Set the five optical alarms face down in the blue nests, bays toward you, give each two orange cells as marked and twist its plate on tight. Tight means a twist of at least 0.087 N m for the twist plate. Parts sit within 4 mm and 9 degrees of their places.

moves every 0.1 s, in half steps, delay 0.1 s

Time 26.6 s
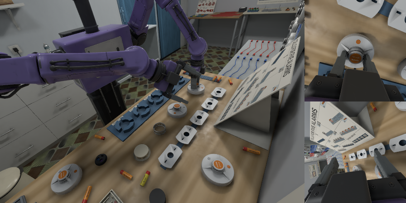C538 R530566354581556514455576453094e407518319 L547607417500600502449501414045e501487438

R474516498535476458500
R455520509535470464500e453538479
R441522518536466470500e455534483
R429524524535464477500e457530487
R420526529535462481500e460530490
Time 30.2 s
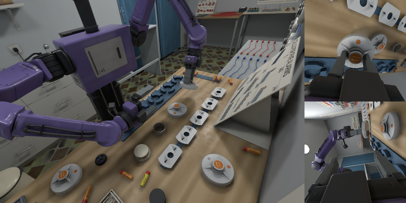C538 R492578364564500577502600499094e386534312 L534591405476592470450462422045e506480461

L456486466468502526500
L460482467468504526500
L461482465468504526500
L462482464466504524500
L461482462466502524500
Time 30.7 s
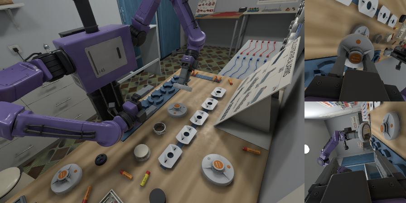C538 R492578364564500577502600499094e386534312 L525588397459576449458435437045e518487475

L462480464467502523500
L462480464467502523500
L464482465469504524500
L461480465468504526490
L461478465468504526500
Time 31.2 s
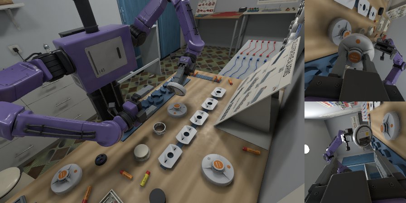C538 R492578364564500577502600499094e386534312 L517584390447554435469416455044e528499483

L457478467466502524500e540564520
L457478467466502524500e537566514
L458480470466502524500
L460482470469502524503
L465482470470502522500
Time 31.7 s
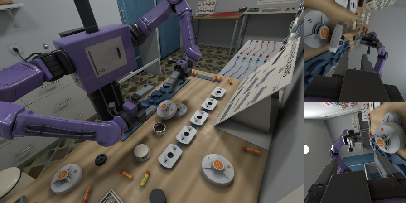C538 R492578364564500577502600499094e386534312 L510580384439530427483405475034e534509486

L468482473471502521500
L474484478475502519500
L478488483481502515500
L485492486486502512500
L490496490490500507500
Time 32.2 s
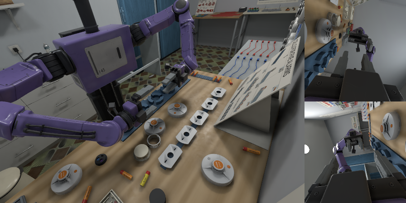C538 R492578364564500577502600499094e386534312 L504576379435507424496400494037e539521485

L494498495
hold
L497500500
hold
hold
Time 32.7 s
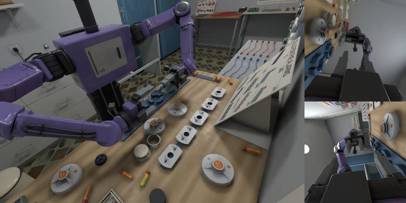C538 R492578364564500577502600499094e386534312 L502576378435502424499400499037e540524484

hold
R500502500498500503500 L502500501500502500505
R501504498495502506500 L504502505500502500506
R501508498490502513500 L507504508
R504512498485504519500 L510504513500500500507
R503516500480506525500 L514504518
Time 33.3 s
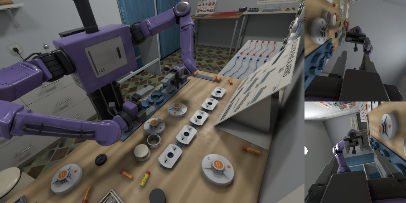C538 R492579363565505576497600496094e386531312 L503576378434502425499400498050e540524484

R503520500476508532500 L517506521500500500507
R504522498473508535500 L520506523
R505522496474510538500 L522506524500500500507
R506524495474510538500 L523506525
R505524494472510539500 L522506524500500500505
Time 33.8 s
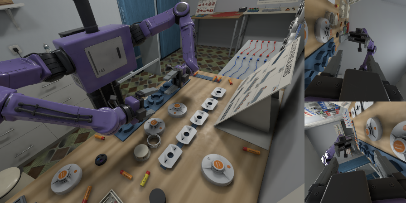C538 R493583363564532569474595480094e389517316 L507577383434502425499400498064e539525488

R503524492471510538500 L520506523
R502522491471508538500 L517506518
R500522490471510538500 L512504514
R501522488472510539500 L508502509
R501522488472510539500
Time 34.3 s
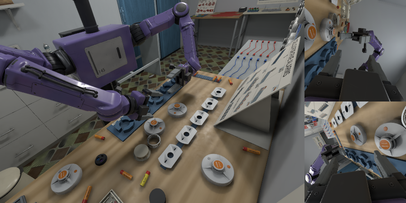C538 R494588362557559557451581466094e397502325 L510578387434502425499400499069e539525491

R500522490474510538500 L502500501500500500504
R499520492472510536500
R497520490473508535500 L500500500500500500497
R498514493479506527500e546472565
Re512496514
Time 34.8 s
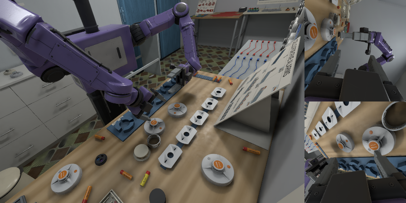C538 R494593360542582540430557457094e412487344 L511579387434502425499400499070e539525491

R498502499e486512472
Re476520456
Re474522452
Re476524459
R501504498493502510500e502508491
